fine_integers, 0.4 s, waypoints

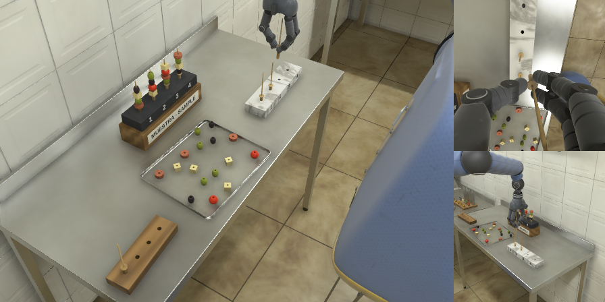R 668 -506 244, -4 1 -100, -100 -8 4, 5, tips 0 -14 177, 15 14 178, -15 13 178. Base. Camera 46 667 1070, 41 -58 -71, -82 -58 0
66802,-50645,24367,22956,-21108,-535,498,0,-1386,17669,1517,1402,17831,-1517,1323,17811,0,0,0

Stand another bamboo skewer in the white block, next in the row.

69317,-57132,17427,22819,-21178,-465,0,0,-933,17499,1517,958,17724,-1517,1009,17712,1,-3,-2
